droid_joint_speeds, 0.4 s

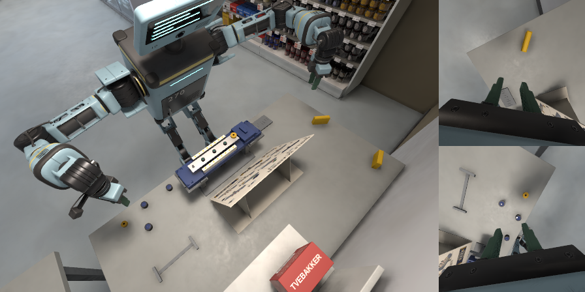R joints 124 85 -84 109 -85 102 -103, 406 -485 229, 0 0 -100, -80 -60 0, 42. L joints 149 66 -117 90 -78 93 74, 503 459 247, 0 1 -100, 79 -61 0, 36. Torso joints 407. Base. Camera 833 -331 887, -46 32 -83, 64 76 -7

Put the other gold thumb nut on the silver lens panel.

[-0.42, 0.26, -0.22, -0.10, -0.22, -0.59, -0.38, 0.62, 0.00, 0.00, 0.00, 0.00, 0.00, 0.00, 0.00, 0.67, 0.000, 0.000, 0.000, 0.000]
